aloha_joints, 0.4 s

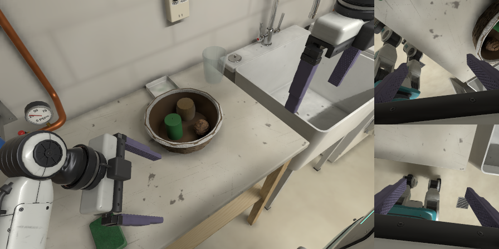R joints 112 31 -69 104 -61 115 -97, 352 -120 302, 0 0 -100, 0 -100 0, 128. L joints 70 64 -50 101 112 -98 99, 423 248 168, -7 -50 -86, 86 -47 21, 128. Torso joints 372. Camera 189 283 632, 57 -31 -76, -54 -84 -6
[1.221, 1.110, -0.875, 1.759, 1.962, -1.706, 1.726, 1.00, 1.950, 0.541, -1.197, 1.818, -1.073, 2.006, -1.688, 1.00, 0.372]

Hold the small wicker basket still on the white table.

[1.536, 0.838, -1.217, 1.593, 1.951, -1.710, 1.633, 1.00, 1.954, 0.540, -1.195, 1.812, -1.070, 2.010, -1.689, 1.00, 0.370]
